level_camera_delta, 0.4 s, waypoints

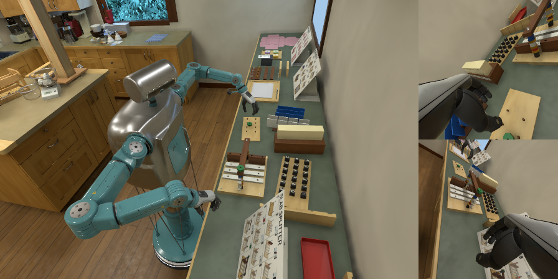R -84 819 562, 0 100 0, 87 0 50, 33, tips 15 23 124, 22 70 125, 4 71 125. L 181 870 1316, 0 100 -1, -78 0 62, 46, tips 15 -16 124, 21 -77 126, 4 -77 125. Base. Camera 1893, -6 63 77, 100 9 0

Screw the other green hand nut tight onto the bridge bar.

R500500500500500500499t500500500i500499501m500500500 L511577552501471500499t500500500i500500500m500500500
